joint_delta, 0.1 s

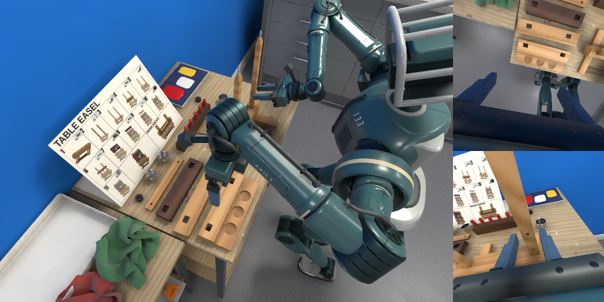R joints 109 30 -117 140 -154 94 -62, 446 -97 148, 92 1 -40, 1 -100 0, 38. L joints -9 127 29 96 129 -100 22, 375 374 318, 0 0 -100, 0 -100 0, 110. Torso joints 254. Base. Camera 248 690 921, 21 -53 -82, -92 -39 1

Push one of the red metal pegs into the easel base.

R519515544508602475472500 B500500500
